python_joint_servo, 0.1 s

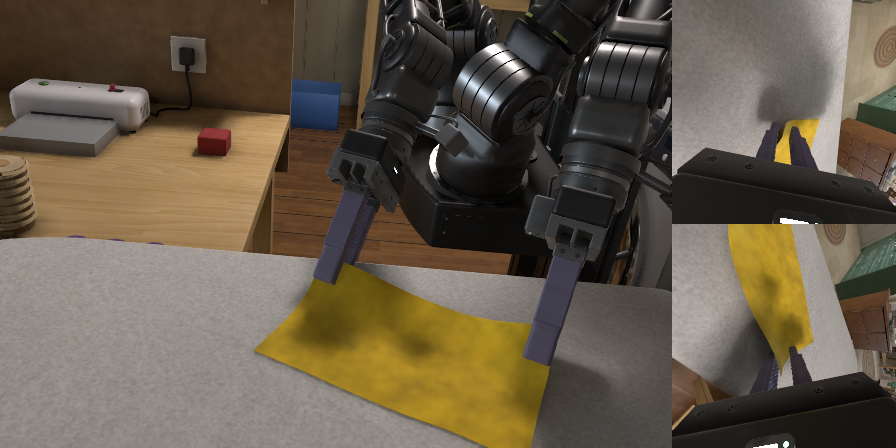R joints -60 70 26 69 -66 34 -40, 277 513 149, 28 61 -74, 31 67 67, 20. L joints 35 -39 -47 138 -43 22 -83, 78 609 150, 22 49 -84, 35 77 54, 20. Torso joints 486. Camera 274 1064 509, 0 -88 -48, -100 -5 7
right.servo_j([-1.044, 1.221, 0.459, 1.197, -1.149, 0.598, -0.706])
right.gripper.move(0.020)
left.servo_j([0.617, -0.677, -0.824, 2.405, -0.750, 0.392, -1.452])
left.gripper.move(0.020)
torso.move(0.486)

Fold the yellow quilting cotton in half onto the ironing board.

right.servo_j([-1.033, 1.208, 0.478, 1.211, -1.126, 0.628, -0.730])
left.servo_j([0.626, -0.698, -0.805, 2.404, -0.743, 0.445, -1.459])
